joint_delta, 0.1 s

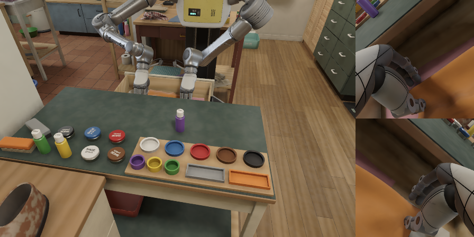R joints 31 59 -47 113 -152 65 -119, 557 -251 711, 5 0 -100, 100 -1 5, 31, tips 15 28 134, 25 75 135, 7 75 135, -12 75 131. L joints 89 20 -123 109 29 -68 138, 563 -41 711, 5 0 -100, -100 2 -5, 33, tips 15 -26 134, 25 -75 135, 6 -75 135, -11 -76 131. Torso joints 651. Base. Camera 1506 62 1376, -77 -11 -63, -15 99 0

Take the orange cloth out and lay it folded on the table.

R497497498496494495501501t500498500i500500500m500499500r500501500 L494498499494495501500501t500500500i500500500m500500500r500500500 B500500500
